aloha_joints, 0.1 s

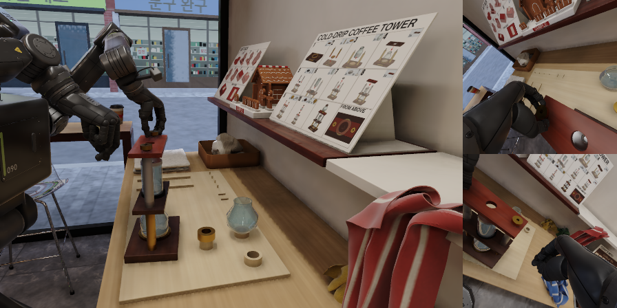R joints 139 51 -96 132 94 -81 72, 367 -141 1093, 0 0 -100, 98 17 0, 0, tips 15 52 119, 24 48 125, 5 39 118, -10 43 56, -22 41 51. L joints 148 20 -116 109 111 -102 138, 404 134 1091, 0 0 -100, -39 -92 0, 27, tips 14 -22 124, 24 -64 125, 6 -64 125, -10 -40 66, -21 -39 60. Torso joints 235. Base. Camera 642 -770 1281, 0 96 -27, 100 1 2
[2.582, 0.350, -2.032, 1.909, 1.942, -1.782, 2.414, 0.28, 0.014, -0.022, 0.124, 0.024, -0.064, 0.125, 0.006, -0.064, 0.125, -0.010, -0.040, 0.066, -0.021, -0.039, 0.060, 2.421, 0.895, -1.677, 2.302, 1.633, -1.409, 1.260, 0.00, 0.015, 0.052, 0.119, 0.024, 0.048, 0.125, 0.005, 0.039, 0.118, -0.010, 0.043, 0.056, -0.022, 0.041, 0.051, 0.235, 0.000, 0.000, 0.000]

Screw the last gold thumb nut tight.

[2.590, 0.449, -1.990, 2.030, 1.802, -1.674, 2.164, 0.26, 0.015, -0.026, 0.124, 0.023, -0.063, 0.125, 0.006, -0.063, 0.125, -0.010, -0.041, 0.065, -0.021, -0.039, 0.059, 2.420, 0.895, -1.678, 2.303, 1.632, -1.408, 1.261, 0.00, 0.021, 0.078, 0.101, 0.017, 0.029, 0.115, 0.005, 0.033, 0.114, -0.010, 0.043, 0.056, -0.021, 0.041, 0.051, 0.236, 0.000, 0.000, 0.000]
